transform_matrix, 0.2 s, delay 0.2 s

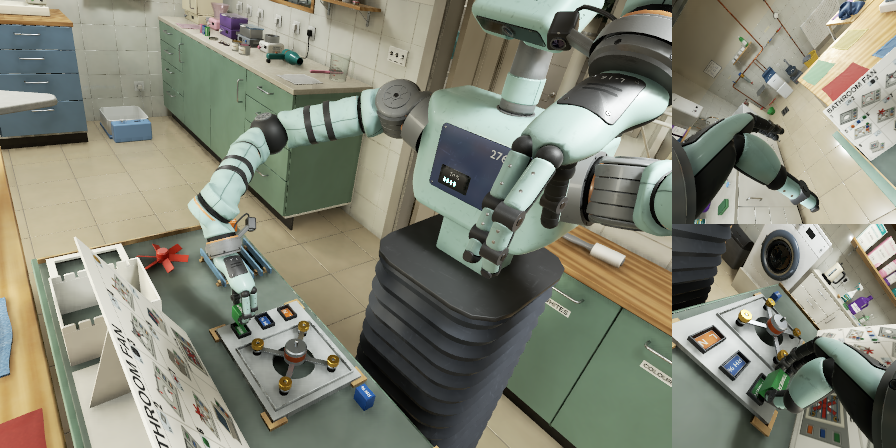R 458 -178 925, 0 0 -100, 8 100 0, 24, tips 12 20 104, 18 56 105, 3 57 105. L 511 267 1368, 0 0 -100, -100 0 0, 81, tips 13 10 103, 18 -89 104, 3 -90 105. Base. Camera 797 367 1512, -62 -60 -51, -75 65 14
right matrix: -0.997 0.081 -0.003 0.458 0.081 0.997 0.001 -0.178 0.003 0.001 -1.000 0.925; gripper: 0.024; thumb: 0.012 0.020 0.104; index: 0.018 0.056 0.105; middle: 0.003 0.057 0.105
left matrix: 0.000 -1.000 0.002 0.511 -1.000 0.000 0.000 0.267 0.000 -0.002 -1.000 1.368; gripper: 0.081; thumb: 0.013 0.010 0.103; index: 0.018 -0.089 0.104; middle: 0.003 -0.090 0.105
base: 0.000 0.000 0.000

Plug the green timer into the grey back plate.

right matrix: -0.997 0.082 -0.001 0.458 0.082 0.997 -0.004 -0.178 0.000 -0.004 -1.000 0.915; gripper: 0.010; thumb: 0.015 0.043 0.096; index: 0.017 0.041 0.100; middle: 0.004 0.049 0.103
